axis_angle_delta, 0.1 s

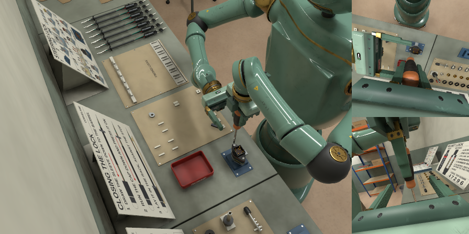R 390 42 1018, 1 100 -1, 100 -1 0, 95. L 389 62 1054, 0 -1 -100, 2 100 -1, 29. Base. Camera 793 515 1919, -22 -52 -82, -89 45 -5

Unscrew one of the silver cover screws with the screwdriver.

right position: -0.1 -4.5 -0.3; rotation: -0.99 -0.11 0.00 3.2
left position: 0.0 0.0 0.0; rotation: 0.38 -0.91 -0.15 0.1; gripper: 0.0
